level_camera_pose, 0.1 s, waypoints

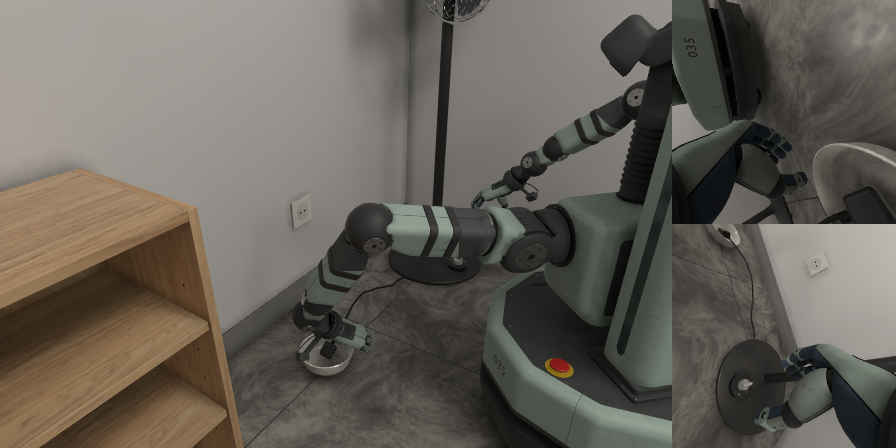R 436 622 1261, 4 98 20, -97 -1 26, 62, tips 13 2 104, 18 76 105, 4 77 105, -11 77 103. L 9 784 895, 4 77 64, -96 -14 23, 32, tips 13 -17 104, 17 -61 105, 3 -61 105, -10 -61 102. Camera 878, -2 45 89, 100 4 0
R609655565504598520403499526062t500500500i500500500m500500500r500500500 L502696474504577564404486523032t500500500i500500500m500500500r500500500

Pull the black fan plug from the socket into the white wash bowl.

R609655565505598520404499527062 L505687461504577564404487523031i500500501
